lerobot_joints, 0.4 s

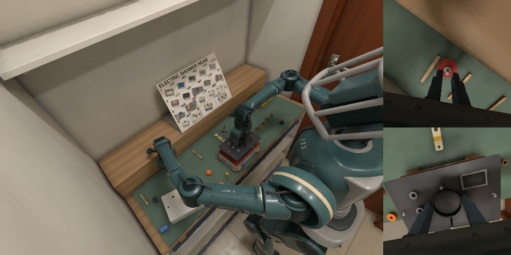R joints 92 14 -95 100 -89 85 86, 397 11 130, -1 0 -100, 0 -100 0, 55. L joints 81 40 -92 55 -92 81 37, 587 355 61, 0 0 -100, 37 -93 -1, 18. Torso joints 381. Base. Camera 48 534 936, 56 -38 -74, -66 -74 -13
{"right_j1.pos": 91.6, "right_j2.pos": 14.1, "right_j3.pos": -95.1, "right_j4.pos": 99.6, "right_j5.pos": -88.7, "right_j6.pos": 85.3, "right_j7.pos": 85.7, "right_grip.pos": 50, "left_j1.pos": 81.5, "left_j2.pos": 40.0, "left_j3.pos": -91.5, "left_j4.pos": 55.1, "left_j5.pos": -91.6, "left_j6.pos": 80.8, "left_j7.pos": 36.8, "left_grip.pos": 16, "t1.pos": 381.1, "forward.pos": 0.0, "left.pos": 0.0, "turn_left.pos": 0.0}

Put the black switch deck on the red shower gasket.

{"right_j1.pos": 91.4, "right_j2.pos": 14.0, "right_j3.pos": -95.2, "right_j4.pos": 99.8, "right_j5.pos": -89.0, "right_j6.pos": 85.0, "right_j7.pos": 85.9, "right_grip.pos": 42, "left_j1.pos": 81.5, "left_j2.pos": 40.0, "left_j3.pos": -91.5, "left_j4.pos": 55.1, "left_j5.pos": -91.6, "left_j6.pos": 80.8, "left_j7.pos": 36.8, "left_grip.pos": 16, "t1.pos": 381.2, "forward.pos": -0.1, "left.pos": 0.1, "turn_left.pos": 0.0}
